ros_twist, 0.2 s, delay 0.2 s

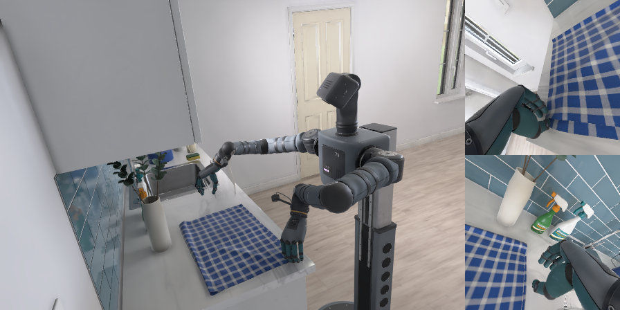R 539 -325 133, 8 -3 -100, 94 -34 8, 34, tips 15 22 124, 21 72 126, 4 71 125, -13 72 122, -28 73 109. L 369 94 16, -1 8 -100, -83 -56 -3, 9, tips 15 -34 124, 21 -59 125, 4 -58 126, -13 -59 122, -28 -61 109. Camera 752 790 673, -29 -90 -32, -93 34 -13

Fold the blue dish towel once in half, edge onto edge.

right_twist: {linear: {x: 0.000, y: 0.000, z: 0.000}, angular: {x: 0.00, y: 0.00, z: 0.00}}
right_gripper: {position: 0.034}
right_thumb: {thumb_x: 0.000, thumb_y: 0.000, thumb_z: 0.000}
right_index: {index_x: 0.000, index_y: 0.000, index_z: 0.000}
right_middle: {middle_x: 0.000, middle_y: 0.000, middle_z: 0.000}
right_ring: {ring_x: 0.000, ring_y: 0.000, ring_z: 0.000}
right_little: {little_x: 0.000, little_y: 0.000, little_z: 0.000}
left_twist: {linear: {x: -0.012, y: 0.007, z: -0.001}, angular: {x: 0.00, y: 0.00, z: 0.00}}
left_gripper: {position: 0.000}
left_thumb: {thumb_x: 0.001, thumb_y: -0.019, thumb_z: 0.001}
left_index: {index_x: 0.000, index_y: 0.014, index_z: 0.001}
left_middle: {middle_x: 0.000, middle_y: 0.017, middle_z: 0.001}
left_ring: {ring_x: 0.000, ring_y: 0.014, ring_z: 0.000}
left_little: {little_x: 0.000, little_y: 0.011, little_z: 0.000}
